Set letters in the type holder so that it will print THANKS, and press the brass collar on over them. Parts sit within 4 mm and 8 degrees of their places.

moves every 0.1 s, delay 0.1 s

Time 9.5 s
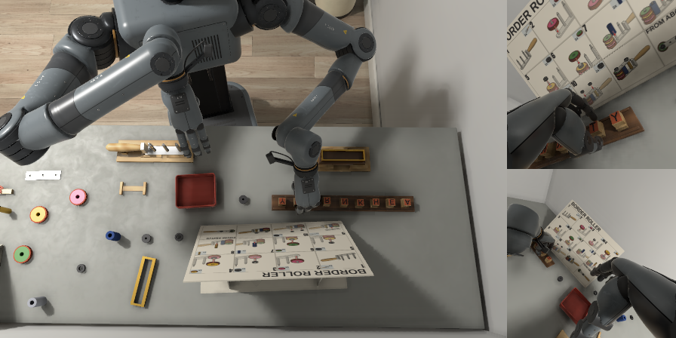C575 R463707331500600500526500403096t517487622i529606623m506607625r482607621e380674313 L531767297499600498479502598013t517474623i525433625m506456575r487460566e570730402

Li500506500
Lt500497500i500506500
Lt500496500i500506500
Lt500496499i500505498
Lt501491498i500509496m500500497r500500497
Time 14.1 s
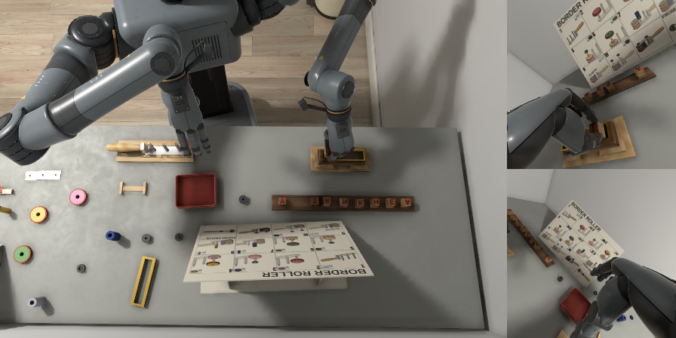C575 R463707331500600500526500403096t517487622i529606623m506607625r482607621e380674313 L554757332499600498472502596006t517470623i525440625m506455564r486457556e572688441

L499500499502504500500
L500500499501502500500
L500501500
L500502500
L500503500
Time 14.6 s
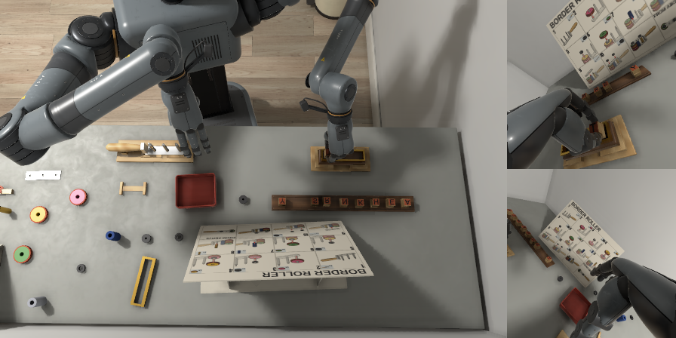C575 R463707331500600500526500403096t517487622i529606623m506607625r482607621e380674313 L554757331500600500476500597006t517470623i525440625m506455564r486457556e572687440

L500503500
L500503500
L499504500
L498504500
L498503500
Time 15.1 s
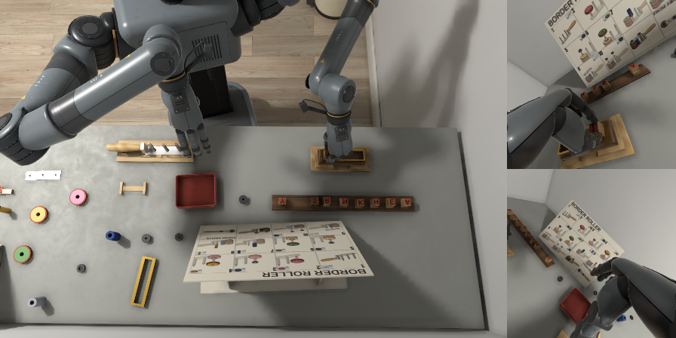C575 R463707331500600500526500403096t517487622i529606623m506607625r482607621e380674313 L553759331500600500476500597006t517470623i525440625m506455564r486457556e572686439

L498503500
hold
L499501500
hold
hold
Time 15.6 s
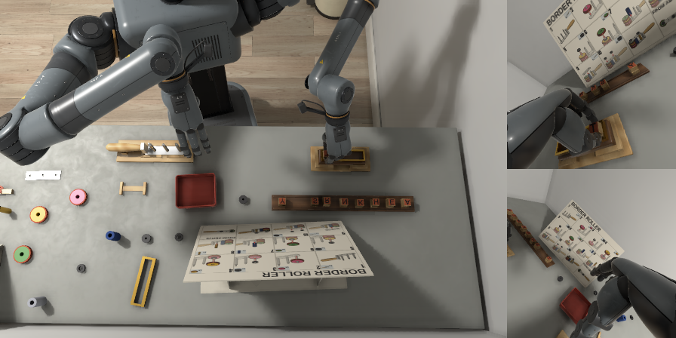C575 R463707331500600500526500403096t517487622i529606623m506607625r482607621e380674313 L553760331500600500476500597006t517471623i525440625m506455564r486457556e573686438

L500501500
L500502500
hold
Lt502490497i499509497
Lt501497499i500503499
Lt500501500i500499500
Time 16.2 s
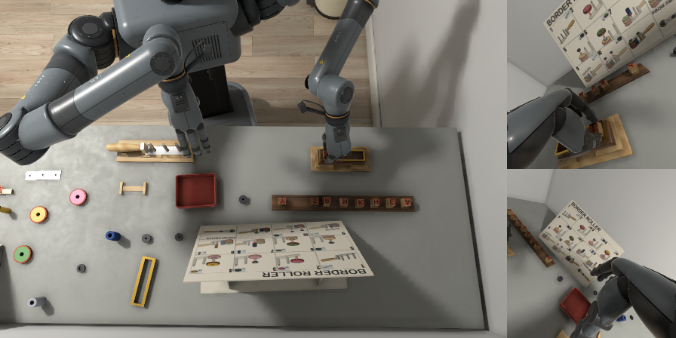C575 R463707331500600500526500403096t517487622i529606623m506607625r482607621e380674313 L553760331500600500476500597006t517471623i525441624m506455564r486457556e573686438

Lt500501500i500498500
Lt500501500i500497500
Lt500501500i500497500
Lt501505500i501491501m500500502r500501502
Lt501508500i501487501m500501506r500501505
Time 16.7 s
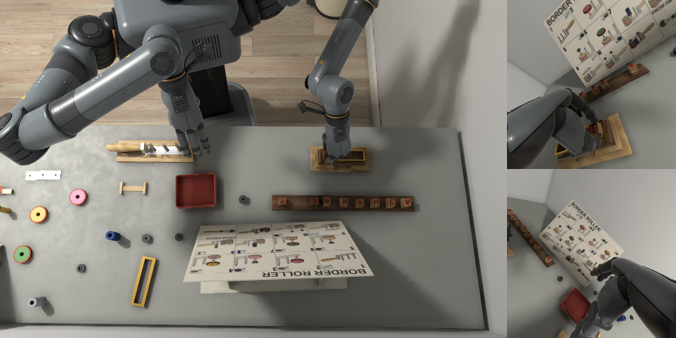C575 R463707331500600500526500403096t517487622i529606623m506607625r482607621e380674313 L553760331500600500476500597010t516474623i525440624m506455564r486457556e573686438

Lt500505500i501486501m500500506r500503506
Lt500501500i501495500m500500506r500502506
Li500501500m500500505r500501505
Lm500501505r500500504
hold
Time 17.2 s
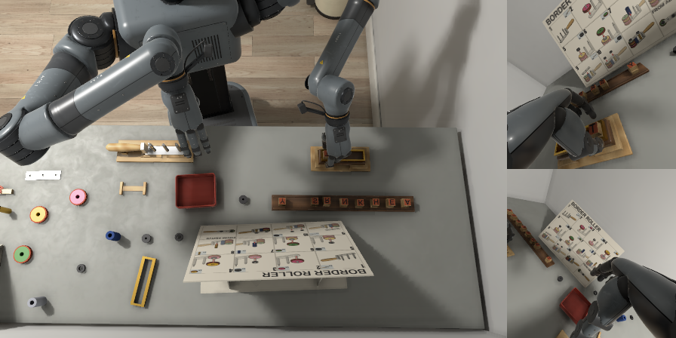C575 R463707331500600500526500403096t517487622i529606623m506607625r482607621e380674313 L553761331500600500476500597021t517479623i526427625m506456572r487460564e573685438

hold
L500497500
L501494500
L502490498
L504486496
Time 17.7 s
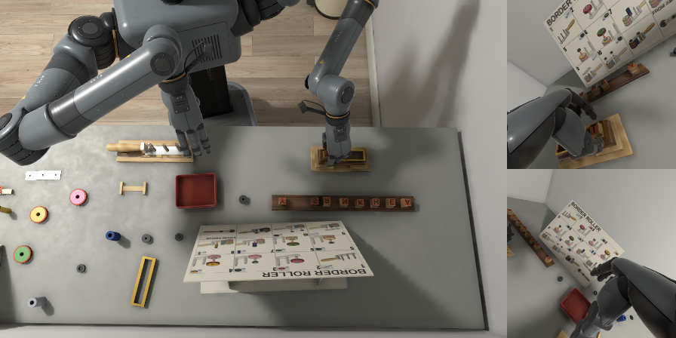C575 R463707331500600500526500403096t517487622i529606623m506607625r482607621e380674313 L553759331500600500476500597019t517479623i526429625m506457575r487460566e573686439

L508484492
L512484488
L516485485
L520487482
L522490479
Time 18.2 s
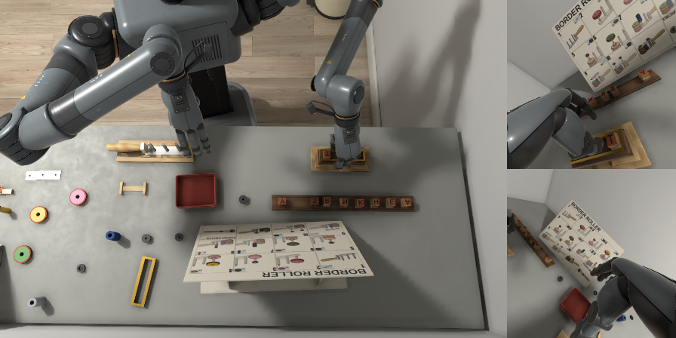C575 R463707331500600500526500403096t517487622i529606623m506607625r482607621e380674313 L559751325500600500476500597019t517479623i526429625m506457575r487460566e573683435

L524493476
L525496475
L526498475
L526503475500500500500
L526506475e492475463
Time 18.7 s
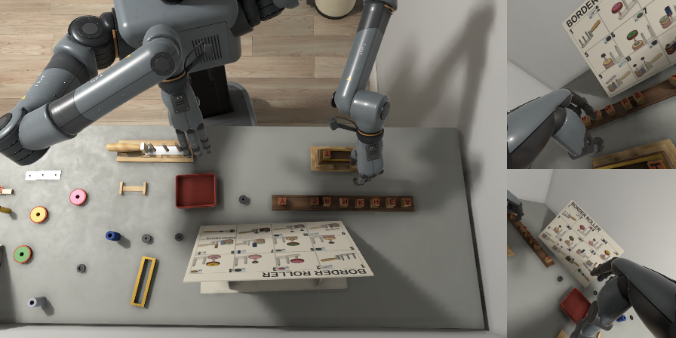C575 R463707331500600500526500403096t517487622i529606623m506607625r482607621e380674313 L571749314499600501476499597019t517479623i526429625m506457575r487460566e573673424

L525509475e491481462
L524512477
L521516479
L517519483
L513521488
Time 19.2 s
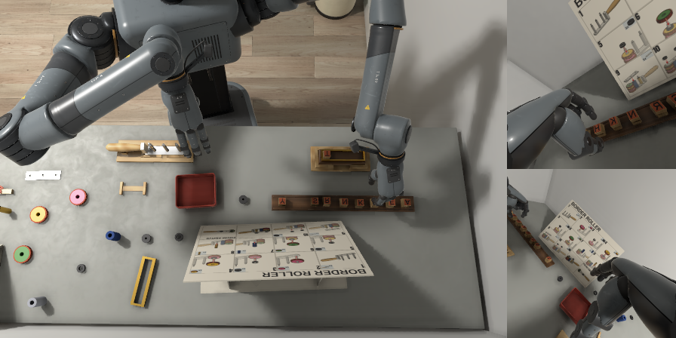C575 R463707331500600500526500403096t517487622i529606623m506607625r482607621e380674313 L585755300499600501476499597019t517479623i526429625m506457575r487460566e567663400

L510521491
L507519495
L504516497
L502511499
L501507500
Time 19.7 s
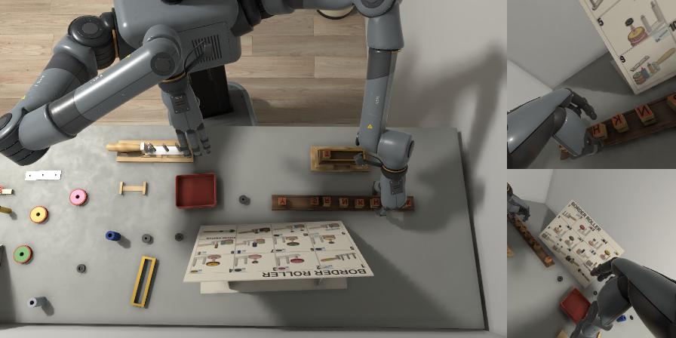C575 R463707331500600500526500403096t517487622i529606623m506607625r482607621e380674313 L588765296499600501476499597019t517479623i526429625m506457575r487460566e565666391

hold
L500501500
hold
hold
hold
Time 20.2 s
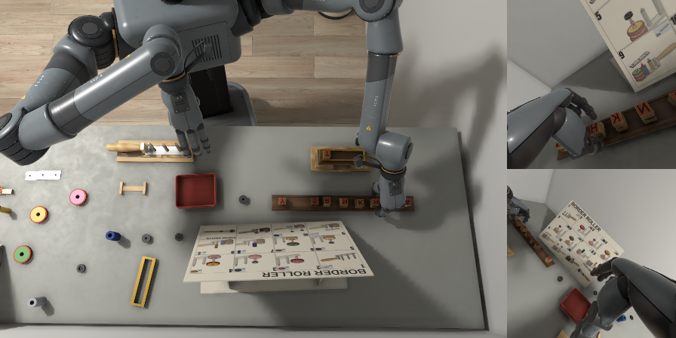C575 R463707331500600500526500403096t517487622i529606623m506607625r482607621e380674313 L589767296499600501476499597019t517479623i526429625m506457575r487460566e565666391

L499500501
L499500501499500500500
hold
hold
hold
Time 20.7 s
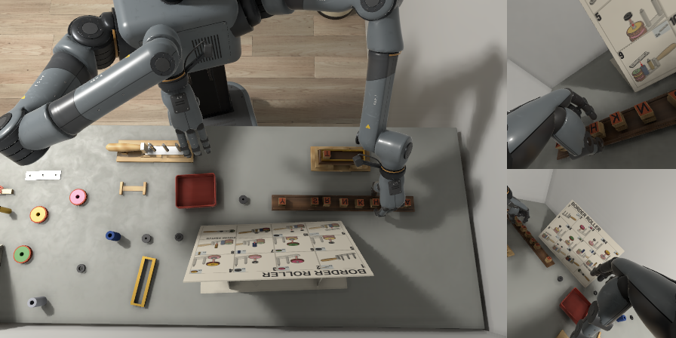C575 R463707331500600500526500403096t517487622i529606623m506607625r482607621e380674313 L588767296499600500476500597019t517479623i526429625m506457575r487460566e565667392

Lt500498500i500502500
Lt500496500i500505500
hold
Lt500496500i500505500
Lt500496500i500505500
Li500505500
Lt500496500i500505500
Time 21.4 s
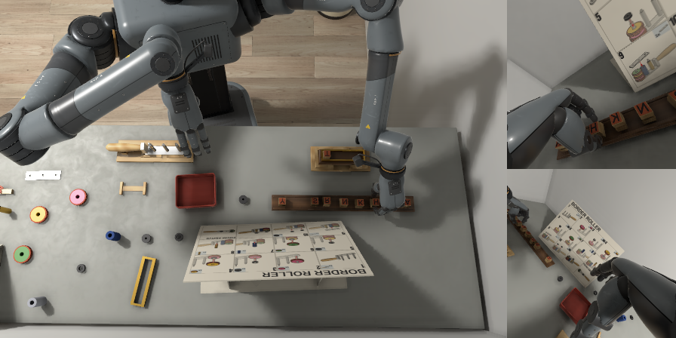C575 R463707331500600500526500403096t517487622i529606623m506607625r482607621e380674313 L588767296499600500476500597010t517473623i525436625m506457575r487460566e565667392

Lt500496500i500505500
Lt499500500i500501500
Lt500496499i499505498m500500499r500500499
Lt501490497i499510496m500500497r500500497
Lt502487496i499512495
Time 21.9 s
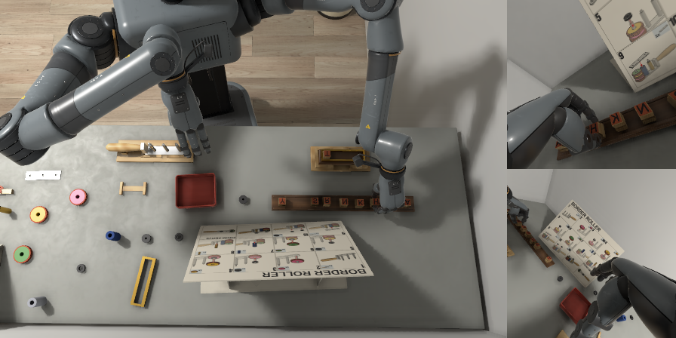C575 R463707331500600500526500403096t517487622i529606623m506607625r482607621e380674313 L588767296499600500476500597007t516472624i525440625m506457574r487460566e565667392

Lm500500497r500500497
Lt502487497i499512496m500500497r500500497
Lt503488497m500500497r500500497
Lm500500497r500500497
hold
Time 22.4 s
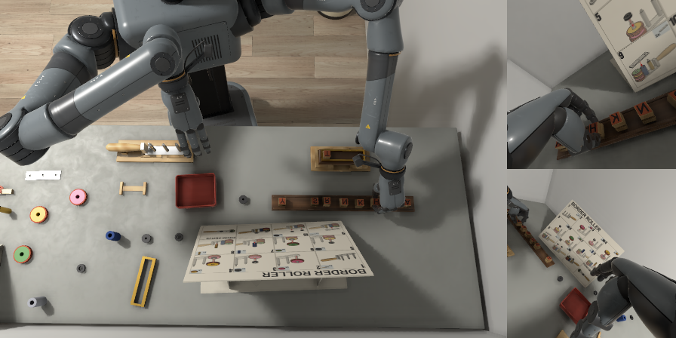C575 R463707331500600500526500403096t517487622i529606623m506607625r482607621e380674313 L588767296499600500476500597005t516470623i525440625m506457570r487460561e565667392

Lm500500497r500499497
L500498500
L499494501m500500497
L498489502r500499499
L497485503
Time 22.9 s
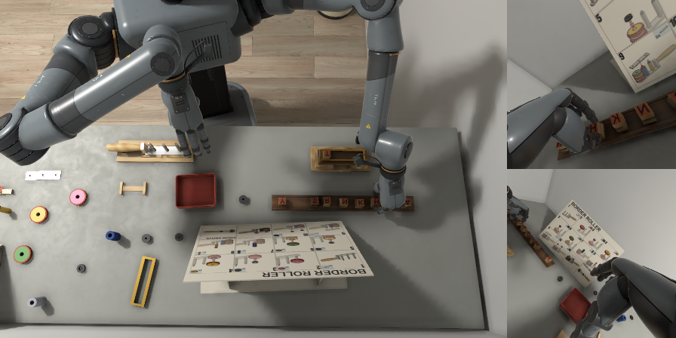C575 R463707331500600500526500403096t517487622i529606623m506607625r482607621e380674313 L588765297499600500476500597005t516470623i525440625m506456565r487459558e565666393

L495481506m500499499r500499499
L491480510
L488480515
L485482518
L482485521
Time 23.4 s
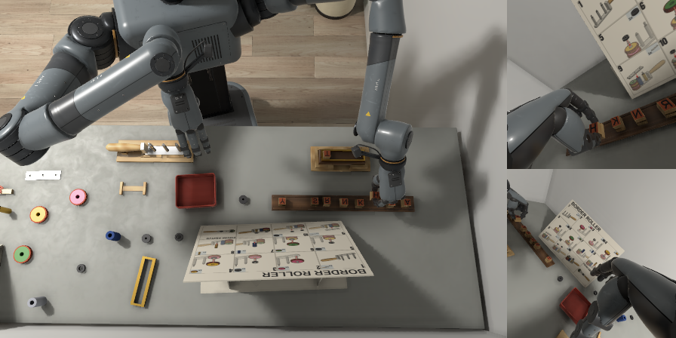C575 R463707331500600500526500403096t517487622i529606623m506607625r482607621e380674313 L584755302500600499476501597006t516470623i525440625m506456564r486458557e568664406

L479489524501500500500
L477492525
L477493526
L478495526
L479497527
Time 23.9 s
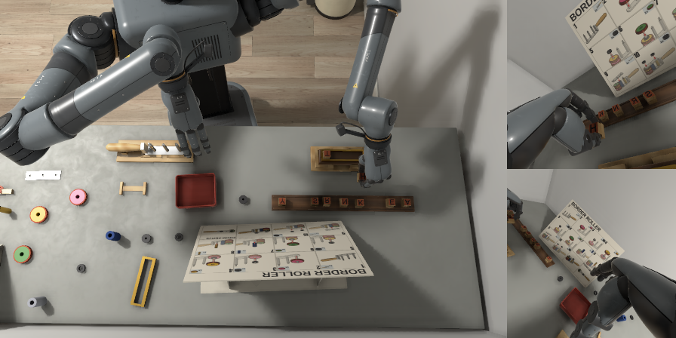C575 R463707331500600500526500403096t517487622i529606623m506607625r482607621e380674313 L573750315500600500476500597006t516470623i525440625m506456564r486458557e573676427

L480500526
L480503524
L482504521
L484505518
L487508515
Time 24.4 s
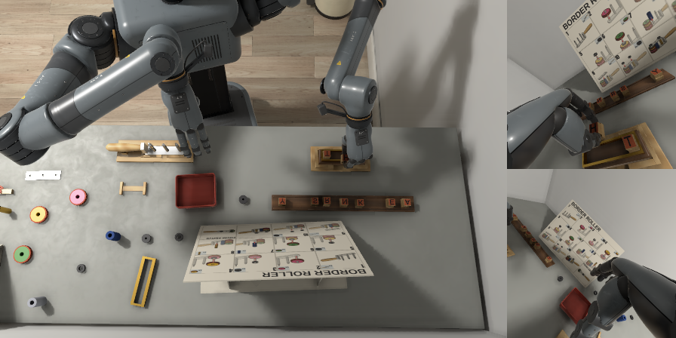C575 R463707331500600500526500403096t517487622i529606623m506607625r482607621e380674313 L562750327500600500476500597006t516470623i525440625m506456564r486458557e572690441

L490509511t504488497i499513495m500499499r500499500e497504508
L494508507e498500503
L497505503
L499503501
hold
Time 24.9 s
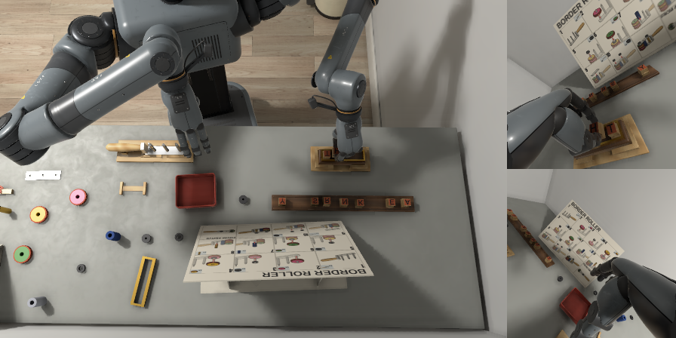C575 R463707331500600500526500403096t517487622i529606623m506607625r482607621e380674313 L559754332500600500476500597006t517470623i525440625m506455563r486457557e572691443

hold
hold
L500501500
L500503500499499501500
L500504500498499501500
L500504500498499501500
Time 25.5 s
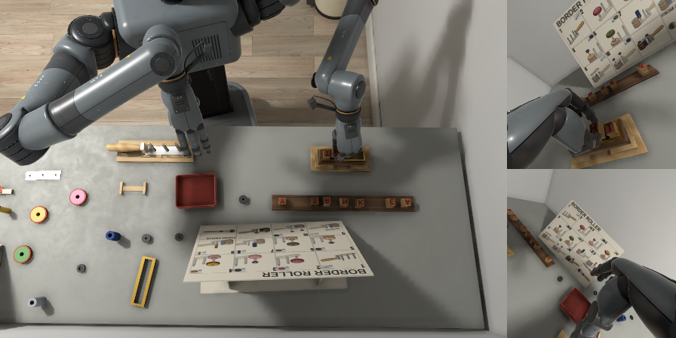C575 R463707331500600500526500403096t517487622i529606623m506607625r482607621e380674313 L559755332499600499475500597006t517470623i525440625m506455563r486457557e572691443

L499504501499499501500
L499504501
L500504500
L500504499
L500504499
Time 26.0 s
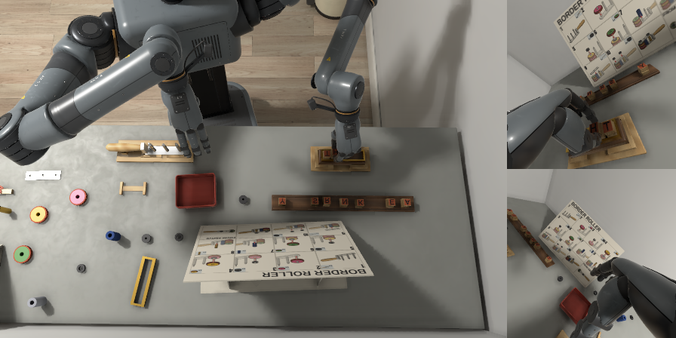C575 R463707331500600500526500403096t517487622i529606623m506607625r482607621e380674313 L559757332498600498474502597006t517470623i525440625m506455563r486457557e571692444

L500503500
L500503500
L500504500
L499504500
L499503500
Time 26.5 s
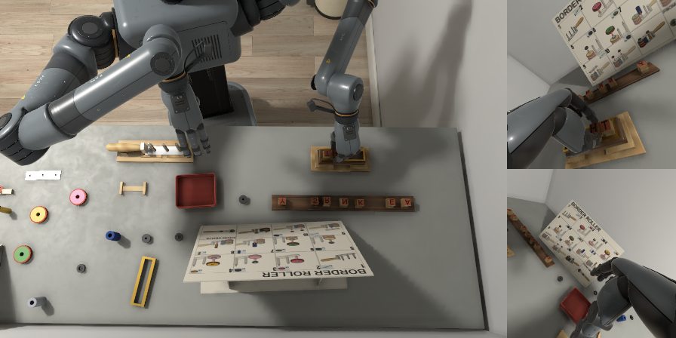C575 R463707331500600500526500403096t517487622i529606623m506607625r482607621e380674313 L558759331498600498474501597006t517470623i525440625m506455563r486457557e572692443

L498502500
hold
L499501501
hold
hold
Lt502491498i499510497
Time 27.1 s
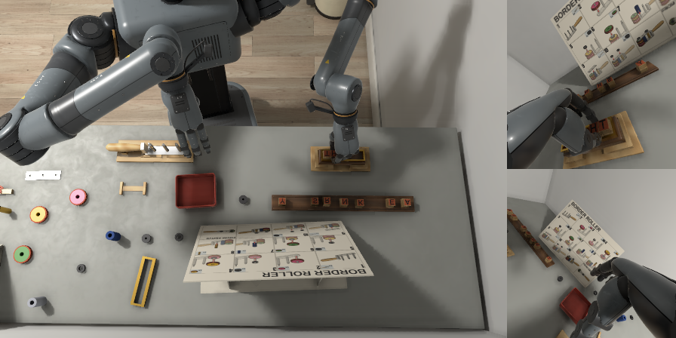C575 R463707331500600500526500403096t517487622i529606623m506607625r482607621e380674313 L558760332498600498474502597006t517470623i525440625m506455563r486457557e572692443

Lt501497499i500503499
Lt500501500i500499500
Lt500501500i500499500
Lt500502500i500498500
Lt500502500i500498500
Lt500506500i500493500m500501502r500501501
Lt500506500i501490500m500501506r500501505
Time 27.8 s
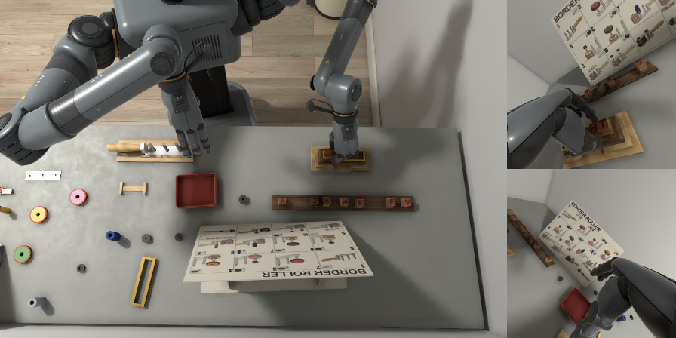C575 R463707331500600500526500403096t517487622i529606623m506607625r482607621e380674313 L558760332498600498474501597012t517474623i525436625m506455563r486457557e572692443

Lt500504500i501491500m500502507
Li500496500m500501507r500501505
Lm500500506r500501505
Li500501500r500501504
Lr500501503
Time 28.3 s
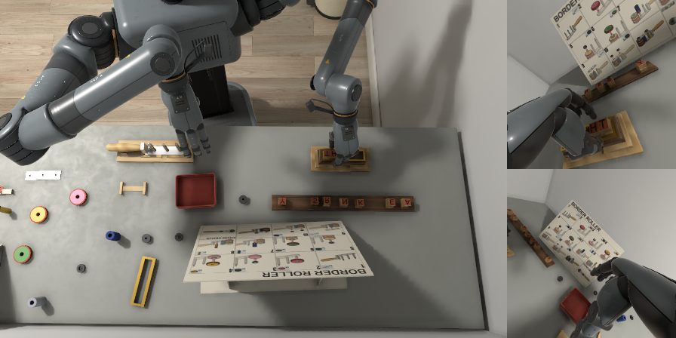C575 R463707331500600500526500403096t517487622i529606623m506607625r482607621e380674313 L558760332498600498474501597019t517478623i526428625m506456574r487459565e572692443

Lm500500501r500501502
Lm500500501
hold
Le500508503
Le499521504
Le498530505
Le496534506
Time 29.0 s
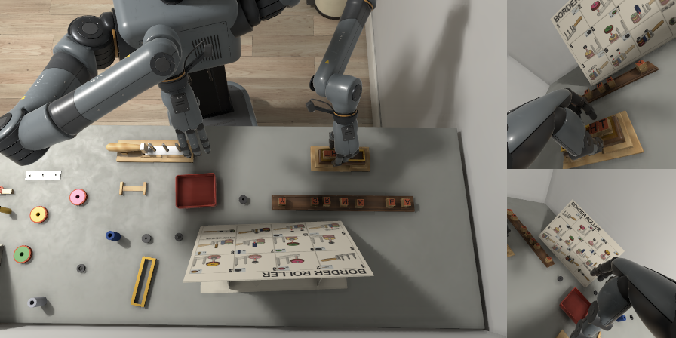C575 R463706331500600500526500403096t517487622i529606623m506607625r482607621e380674313 L558760332498600498474502597019t517478623i526429625m506456575r487460567e571699444

Le494537505
L499499500e493534503
L499498500e496520501
L500494499
L502490498
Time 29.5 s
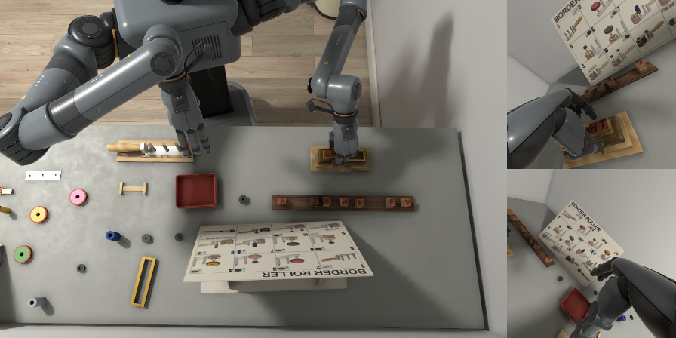C575 R463707331500600500526500403096t517487622i529606623m506607625r482607621e380674313 L558760332498600498474502597019t517478623i526429625m506456575r487460567e569712446

L504487497
L509485494
L514486492
L517486489
L520486486
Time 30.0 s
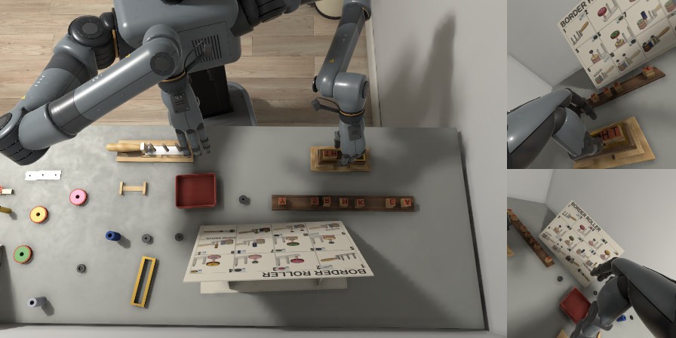C575 R463707331500600500526500403096t517487622i529606623m506607625r482607621e380674313 L562753329498600498474501597019t517478623i526429625m506456575r487460567e571709443

L524489484500500499500
L527492482
L530494481
L531496480
L531498480500500500500
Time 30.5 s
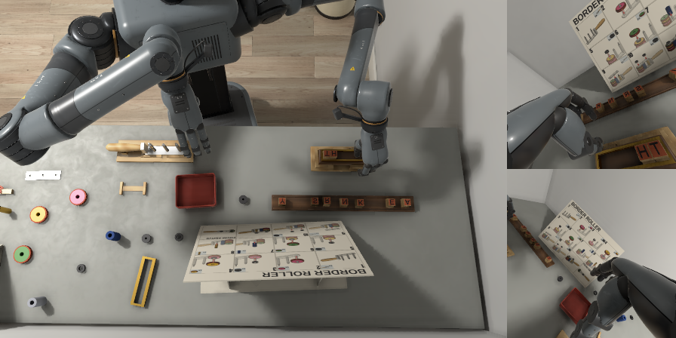C575 R463707331500600500526500403096t517487622i529606623m506607625r482607621e380674313 L576748319498600498474501597019t517478623i526429625m506456575r487460567e575703433

L531500480
L531503479500500499500
L532505479
L531507480
L529509482
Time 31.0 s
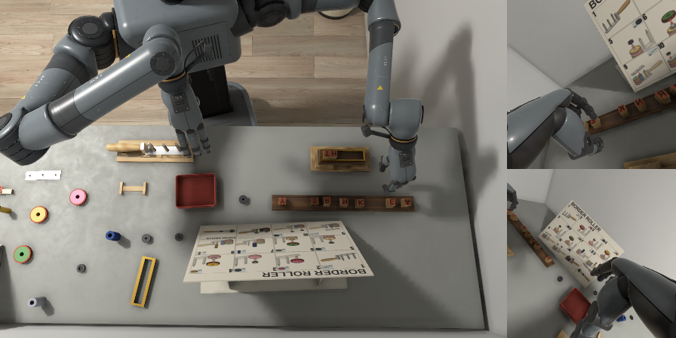C575 R463707331500600500526500403096t517487622i529606623m506607625r482607621e380674313 L592749309499600499474500597019t517478623i526429625m506456575r487460567e577701423

L527511483500501499500
L525513484
L522516485
L519517487
L515518489
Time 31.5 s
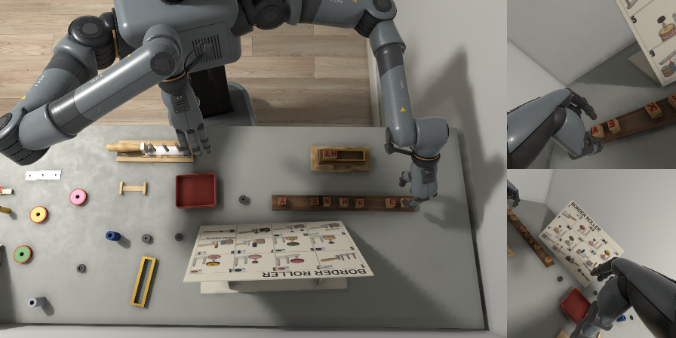C575 R463707331500600500526500403096t517487622i529606623m506607625r482607621e380674313 L606755300499600500476500597019t517478623i526429625m506456575r487460567e577710411

L511518492
L507518495
L504515496
L502511498
L500506500
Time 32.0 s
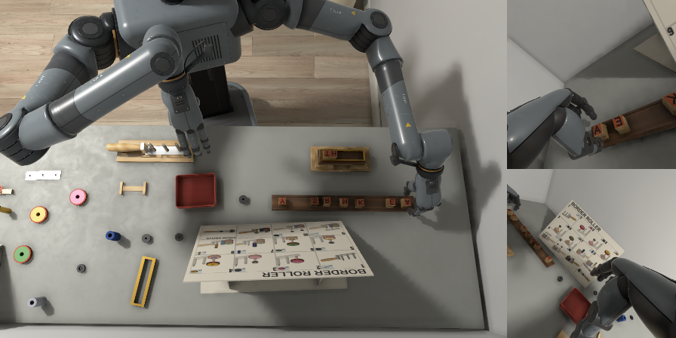C575 R463707331500600500526500403096t517487622i529606623m506607625r482607621e380674313 L612765296499600499475500597019t517478623i526429625m506456575r487460567e576716404

hold
L500500500
L500500500
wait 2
L499501500501500500500
L498503500501501500500
